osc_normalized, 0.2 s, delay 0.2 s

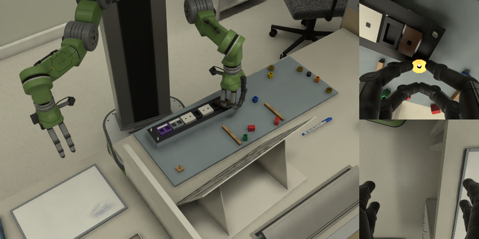R 408 -427 93, 0 0 -100, 97 25 0, 126, tips 18 -74 147, 18 74 147, -18 74 147, -18 -74 147. L 473 193 67, 12 8 -99, -54 84 0, 15, tips 19 15 145, 18 -16 145, -18 -5 143, -18 5 143. Base. Camera 1370 -361 1129, -63 24 -74, 37 93 -2

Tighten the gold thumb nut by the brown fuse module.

[0.000, 0.000, 0.000, 0.000, 0.000, 0.000, -1.00, 0.000, 0.000, 0.000, 0.000, 0.000, 0.000, 0.000, 0.000, 0.000, 0.000, 0.000, 0.000, 0.001, -0.007, -0.002, -0.002, 0.002, -0.133, 0.99, 0.000, 0.000, 0.000, 0.000, 0.000, 0.000, 0.000, 0.000, 0.000, 0.000, 0.000, 0.000, 0.000, 0.000, 0.000]
